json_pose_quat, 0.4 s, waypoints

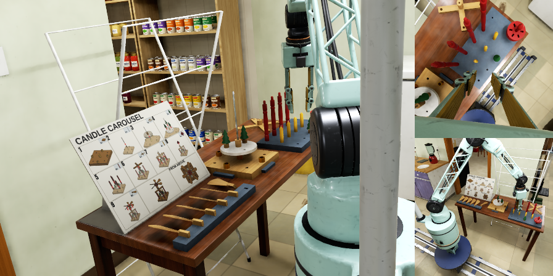R 255 -758 162, 5 -12 -99, -96 -29 -1, 48. Base. Camera -14 801 579, 37 -87 -31, -93 -36 -11
{"arm": {"position": [0.255, -0.758, 0.162], "rotation": [0.034, 0.801, -0.595, 0.054], "gripper": 0.048}, "base": [0.000, 0.000, 0.000]}

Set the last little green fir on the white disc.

{"arm": {"position": [0.224, -0.821, 0.107], "rotation": [0.060, 0.799, -0.593, 0.081]}}
